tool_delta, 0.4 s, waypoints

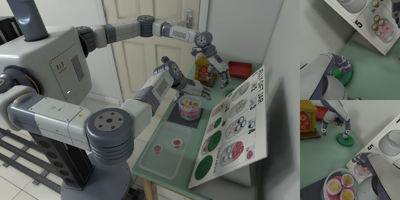R 139 496 632, 2 97 25, 98 -7 17, 96, tips 15 -23 117, 21 113 119, 4 116 119, -12 116 116, -28 113 96. L 295 520 775, 0 100 0, -69 0 72, 60, tips 15 -9 125, 24 -84 125, 6 -85 126, -10 -40 66, -21 -39 60. Base. Camera 602, -5 61 79, 100 8 0

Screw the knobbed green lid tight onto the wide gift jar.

R496499505492525513500t500505501i500497501m500498501r500500500l500500500 L488481501500500475492t500496500i500503500m500504500r500500500l500500500 B500500500
